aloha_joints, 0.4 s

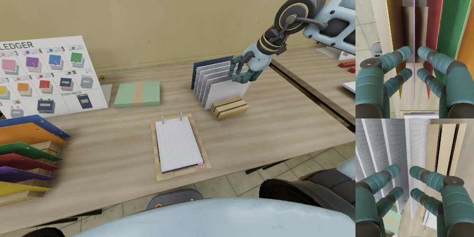R joints -30 112 46 112 -76 79 28, 476 -314 171, 32 5 -95, -94 -15 -32, 12, tips 19 -27 131, 19 1 127, -19 1 127, -19 -27 131. L joints 52 128 -40 118 -62 95 4, 265 479 173, 0 0 -100, 100 4 0, 6, tips 19 11 131, 19 -11 131, -19 -11 131, -19 11 131. Torso joints 606. Base. Camera 124 -13 447, 59 -11 -80, -18 -98 0
[0.914, 2.231, -0.695, 2.067, -1.075, 1.657, 0.071, 0.06, 0.019, 0.011, 0.131, 0.019, -0.011, 0.131, -0.019, -0.011, 0.131, -0.019, 0.011, 0.131, -0.522, 1.951, 0.807, 1.947, -1.324, 1.383, 0.486, 0.11, 0.019, -0.027, 0.131, 0.019, 0.001, 0.127, -0.019, 0.001, 0.127, -0.019, -0.027, 0.131, 0.606, 0.000, 0.000, 0.000]

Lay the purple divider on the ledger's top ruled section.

[0.925, 2.240, -0.767, 2.109, -1.104, 1.594, 0.072, 0.06, 0.019, 0.012, 0.131, 0.019, -0.011, 0.131, -0.019, -0.012, 0.130, -0.019, 0.012, 0.131, -0.522, 1.951, 0.807, 1.947, -1.324, 1.383, 0.486, 0.11, 0.019, -0.028, 0.131, 0.019, 0.001, 0.126, -0.019, 0.001, 0.127, -0.019, -0.027, 0.132, 0.606, 0.000, 0.000, 0.000]
